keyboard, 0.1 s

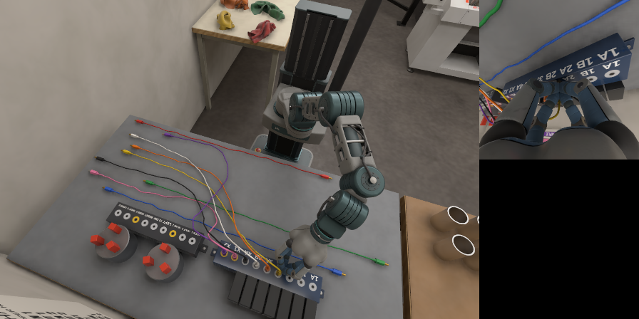R 146 733 123, -43 84 -33, -2 -37 -93, 0, tips 0 -9 157, 9 0 157, 0 10 157, -10 0 157. Base. Camera 806, 2 83 56, 100 -2 0

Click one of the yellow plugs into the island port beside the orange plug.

> d2 r2 w1 thumb 0 -14 5 index 18 0 8 middle 0 17 8 ring -16 0 8
